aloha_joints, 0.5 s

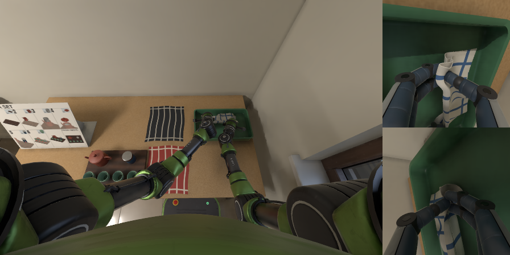R joints -8 -2 78 -105 -30 -83, 613 -269 805, 61 -39 -69, -72 10 -69, 0, tips 0 -2 140, 12 6 145, -12 9 144. L joints -38 17 67 -53 -40 -113, 608 -88 803, 37 -5 -93, 93 -1 37, 0, tips 0 4 140, 12 -9 145, -12 -8 144. Torso joints 667. Base. Camera 99 0 1655, 48 1 -88, 2 -100 0
[-0.667, 0.294, 1.164, -0.925, -0.697, -1.975, 0.00, 0.000, 0.004, 0.140, 0.012, -0.009, 0.145, -0.012, -0.008, 0.144, -0.131, -0.035, 1.359, -1.833, -0.516, -1.445, 0.00, 0.000, -0.002, 0.140, 0.012, 0.006, 0.145, -0.012, 0.009, 0.144, 0.667, 0.000, 0.000, 0.000]

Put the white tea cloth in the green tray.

[-0.730, 0.210, 1.280, -0.949, -0.777, -1.953, 0.18, 0.000, 0.019, 0.146, 0.012, -0.017, 0.147, -0.012, -0.018, 0.146, -0.070, -0.141, 1.572, -1.313, -0.393, -1.890, 0.23, 0.000, -0.022, 0.145, 0.012, 0.021, 0.146, -0.012, 0.021, 0.146, 0.667, 0.000, 0.000, 0.000]
